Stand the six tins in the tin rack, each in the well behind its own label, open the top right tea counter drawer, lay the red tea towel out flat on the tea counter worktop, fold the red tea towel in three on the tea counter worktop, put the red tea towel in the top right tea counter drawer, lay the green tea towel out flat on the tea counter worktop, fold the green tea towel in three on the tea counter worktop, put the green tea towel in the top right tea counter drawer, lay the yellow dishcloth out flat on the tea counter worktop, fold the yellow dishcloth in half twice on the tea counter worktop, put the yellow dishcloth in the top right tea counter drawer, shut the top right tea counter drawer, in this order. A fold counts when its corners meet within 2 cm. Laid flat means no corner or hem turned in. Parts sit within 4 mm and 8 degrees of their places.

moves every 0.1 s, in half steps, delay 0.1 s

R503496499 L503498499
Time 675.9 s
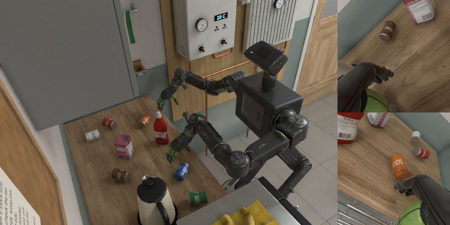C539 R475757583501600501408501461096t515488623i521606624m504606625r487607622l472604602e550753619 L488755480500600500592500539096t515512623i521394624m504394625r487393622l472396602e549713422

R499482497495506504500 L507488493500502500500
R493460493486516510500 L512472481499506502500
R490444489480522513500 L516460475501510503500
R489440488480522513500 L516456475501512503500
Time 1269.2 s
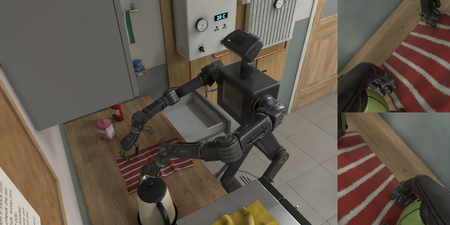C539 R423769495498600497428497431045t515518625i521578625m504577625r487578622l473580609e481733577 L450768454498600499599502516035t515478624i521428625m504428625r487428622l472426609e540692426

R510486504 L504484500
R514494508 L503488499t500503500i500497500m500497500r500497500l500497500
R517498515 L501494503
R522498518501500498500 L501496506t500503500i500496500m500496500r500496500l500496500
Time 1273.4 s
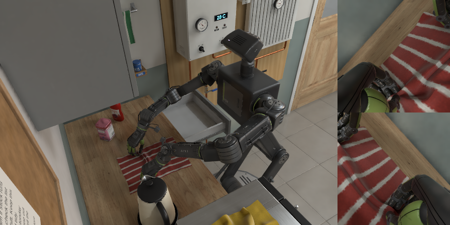C539 R431772501498600498428497431009t516538622i521560624m504564624r487561622l473563609e484738585 L451770457497600500599503517003t517456620i521440623m504437624r487437622l472435609e539694426

Ri500502501l500499500 Lt499506502r500503500l500503500
Rt500494502 L503508499t499505502i500498501m500500501
Rt499494502i500502501m500501501r500502500l500501500 Lt500505502i500497501m500499501r500499500l500499500
Rt499492502i500504501m500502501r500505500l500505500 Lt499509502i500494501m500497501r500495500l500495500
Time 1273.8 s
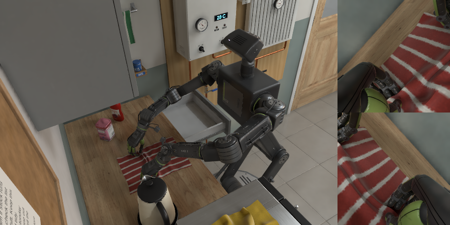C539 R431772501498600498428497431013t516536622i521562625m504565625r487561622l473562609e484738585 L451770457496600500599504517008t516462622i521440624m504437624r487440622l472438609e539694426

R502508501t499491502i500505501m500503501r500507500l500507500 L506508499t499511502i500493501m500496501r500492500l500492500
Rt499490502l500506500 Lt499512502i500494501m500496501
R503508502t500490502i500504500 L503508499t500512502i500495501m500496501
R503506502t500489502m500502500 L503508499t500511502
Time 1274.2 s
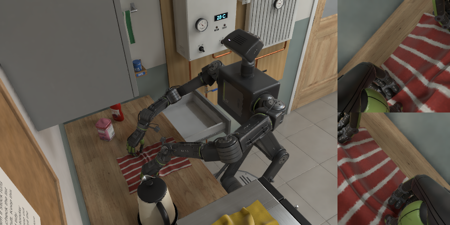C539 R431772501498600498428497431020t515532623i521567626m504567625r487567622l473569609e483737585 L451770457496600500599504517020t515468623i521434625m504433625r487433622l472430609e539694426

Rt500489502 L504506500t500511503i501497501
Rt500495501i500499500r500497500l500496500 Lt500507502i500499501r500504500l500504500
Rt501508498i500495499m500497499r500495500l500494500 Lt501492499i500506499m500503500r500505500l500505500
Rt502520494i500489497m500493498 Lt503479493i499513496m500507498
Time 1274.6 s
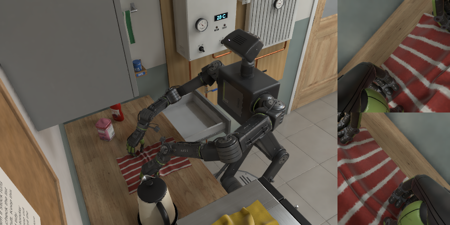C539 R431772501498600499428498431023t515530624i521567625m504568625r487565622l473566609e483737585 L451770457497600500599503517024t514471624i521433626m504432625r487436622l472434609e539694426

R503506502t503529489i500485495m500491497 Lt504471489i499517495m500509497r500503500l500503500
R502502501 L501504498m500507498r500503500l500503500
R502500501t501513494i500492497m500495499r500498500l500499500 Lt502486494i500509497m500505499
R502502501t501513494i499491497r500497500l500498500 L506504499i500509497m500505499r500503500l501503500
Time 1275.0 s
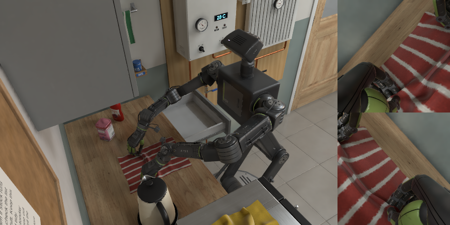C539 R431772501498600499428498431000t517546619i521559623m504560623r487562622l473564609e484738585 L451770457497600500599503517000t516456620i520442623m504440623r487439622l472437609e539694426

Rt501512495i499491498l500498500 Lt501488495
R502504501t500509496i499492498m500497500r500498500l500497500 Lt501492497i500507498m500504499r500503500l500503500
Rt500506498i500493499m500498500r500498500 L503506499t500496499i500505499m500503500
Rt500502500i500496499m500499500 Lt500500501i500503500m500501500
Rt499499501i500497500m500500501r500498500l499499500 L503508499t499503502i500501501m500501501r500501500l500501500
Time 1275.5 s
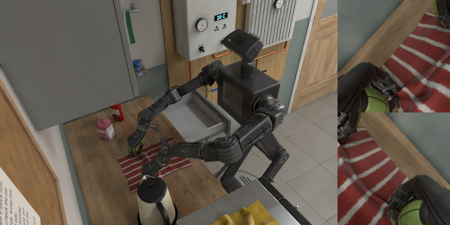C539 R431772501498600498428497431000t517545620i521559624m504559624r487558622l473560609e484738585 L451770457496600500599504517001t516458622i521442624m504441624r487443622l472441609e540694426

Rt499500501m500499501l499499500 Lt500500501i500502500r500501500
Rt500508497i500493498m501497499 Lt501493497i500505498m500503499r500502500l500502500
Rt501514494i500490497m501495499r500499500l500498500 Lt501488496i500507498m500504499
Rt502518491i499488495m500494498r500499500 Lt502480491i500512496m500507498
Rt502519491i499487495m500494498 L506506499t502479490i499513495
Rr500499500l500499500 Lt502478489m500507497r500501500l500501500
R503506502t502519490 Li499514494r500502500
Rt502519490i500486495m500493498r500499500l500499500 Lt503478489m501507497l500502500
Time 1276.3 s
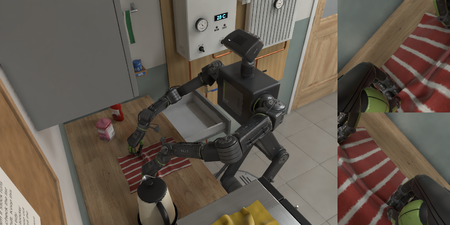C539 R431772501498600498428497431000t516545621i521558624m504558624r487556622l472557609e484738585 L451770457496600500599504517000t516457622i520443624m504443624r487446622l472444609e540694426

hold
Rr500499500
Rt502520490r500499500l500499500
hold
Rm501494497r500499500
Ri498485494l500499500
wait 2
R505492503t502520490 L506494501
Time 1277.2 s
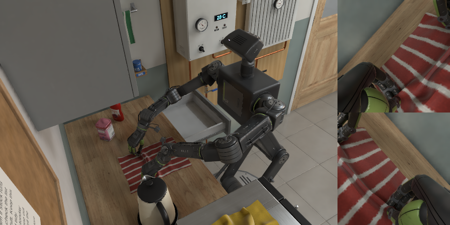C539 R431772501498600498428497431000t517546621i521558624m504556624r487554622l472555609e484738585 L451770457496600500599504517000t516457622i520443624m505443624r487447622l472445609e540694426

R507480504500502500500 L508480503
R508470505 L508470503m500508497
R510464506 L511464505
R512464507 L516466505t503478489
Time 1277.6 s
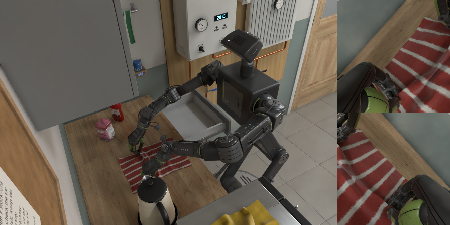C539 R432767502498600498427497432000t517546621i520559625m504556624r487554622l472555609e483736587 L452765457497600499599503517000t516457622i520443624m504443624r487447622l472445609e541691425

R515466507 L516466505499500502500i500515494
R515470507499500502500 L515470507
R515470507 L515470507r500501500
R515470510 L516470505t502477489e508482495
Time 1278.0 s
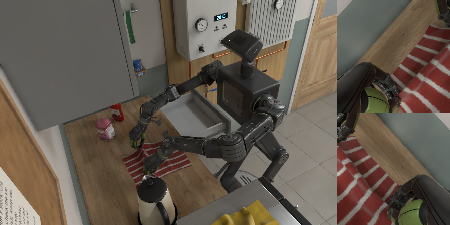C539 R435761503497600498427496432000t517546621i520559625m504556624r487554622l472555609e482735588 L455759458496600499599504517000t516457622i522443625m504443625r487447622l472445609e543688423

R516470508 L517470506501500503500e508480495
R519470507497500501500 L518470509
R519470507 L518472509l501501500
R518474509 L518472509i498516494
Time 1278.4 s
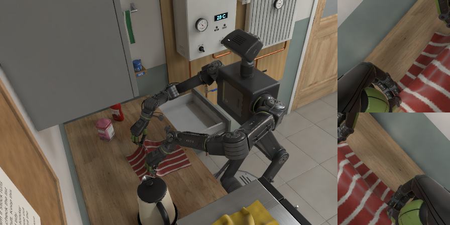C539 R438755505496600496427495432000t517546621i520559625m504556624r487554622l472555609e482734591 L458753460495600499598505517000t517456622i522443625m504443625r487448622l472445609e546683421

R518472509 L518472509499500502500m500508497
R520474510499500502500 L520474510
R522474509 L522476509t503477488m500509496r500501500
R523478512 L524476510t503476488i500516493
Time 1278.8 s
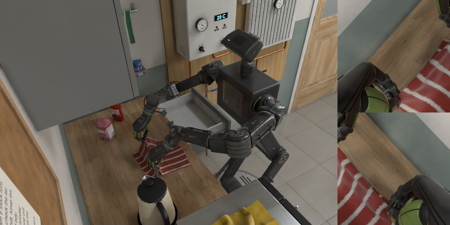C539 R442749507496600496427494432000t517546621i520559625m504556624r487554622l472555609e482732593 L462748462494600499598506517000t515457622i519443625m503443625r487448622l473446609e548680420

R523478512 L524480510l500501500
R516486508 L515488507
hold
L502498501
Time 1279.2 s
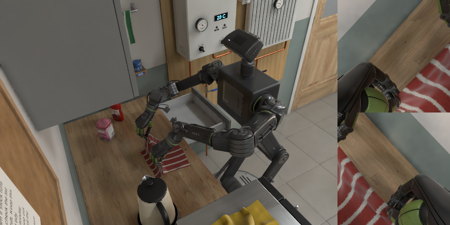C539 R445747508496600496427494432000t517546621i520559625m504556624r487554622l472555609e482732594 L465745463494600499598506517000t515456622i519443625m503444625r487449622l473447609e549679419

hold
hold
R503498499
R504498500
R511498505 L511498505
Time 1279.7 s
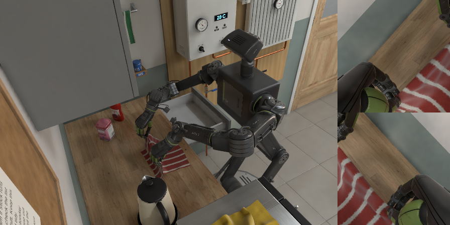C539 R445747508496600496427494432000t517546621i520559625m504556624r487554622l472555609e482732594 L465745463494600499598506517000t515456622i519443625m503444625r487449622l473447609e549679419

R520498510 L520498513e503494499
R526498511499498502500 L524496518501500503500e507492497
R528498512 L526496519
R528498512 L528498515
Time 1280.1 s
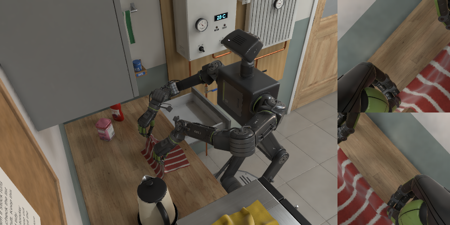C539 R450747510495600495428493431000t517546621i520559625m504556624r487554622l472555609e483733597 L469745466493600499598507517000t515456622i519443625m503444625r487449622l473447609e550678419

R526498511 L527498514
R526500511 L525500513
R525502513 L527500514
R525504513 L527502514
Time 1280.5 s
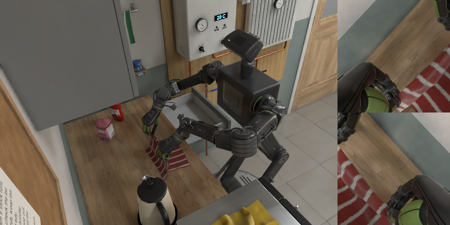C539 R455747513495600495428493431000t517546621i520559625m504556624r487554622l472555609e484734600 L475745469493600499598507517000t515456622i519443625m503444625r487449622l473447609e552678418

R528504512 L527504514
R526508511 L528508512
R524508510 L526510511
R517504506 L519506507e500498500
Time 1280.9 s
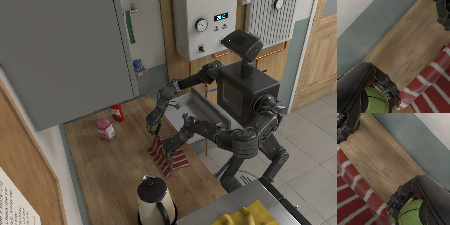C539 R460749515495600495428493431000t517546621i520559625m504556624r487554622l472555609e486735603 L480747472493600499598507517000t515456622i519443625m503444625r487449622l473447609e552679417

hold
hold
R502500501
hold
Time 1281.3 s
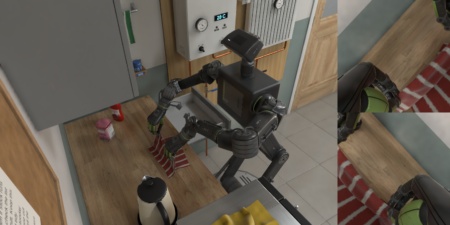C539 R460749516495600495428493431000t517546621i520559625m504556624r487554622l472555609e487735604 L481748472493600499598507517000t515456622i519443625m503444625r487449622l473447609e552678417

hold
hold
hold
R512500507 L510502506
R519504514 L516508512
